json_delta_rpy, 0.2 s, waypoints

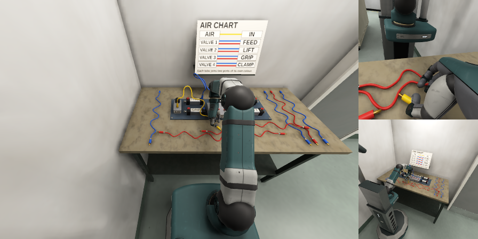R 491 -72 887, -31 -41 -86, -76 65 -4, 7, tips 18 31 105, 18 63 106, 6 43 73. Base. Head 0 49. Camera 19 173 1473, 66 -1 -75, -1 -100 0

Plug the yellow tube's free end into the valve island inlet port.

{"arm": {"position": {"x": 2.0, "y": -4.0, "z": -4.0}, "rotation": {"roll": -1.3, "pitch": 1.2, "yaw": -1.7}, "grip": 0.12, "thumb": {"thumb_x": -0.3, "thumb_y": -3.3, "thumb_z": 1.3}, "index": {"index_x": -0.2, "index_y": 3.1, "index_z": 1.1}, "middle": {"middle_x": 0.0, "middle_y": 0.2, "middle_z": 1.5}}, "base": {"forward": 0.0, "left": 0.0, "turn_left": -0.1}, "head": {"pan": -0.1, "tilt": 0.0}}
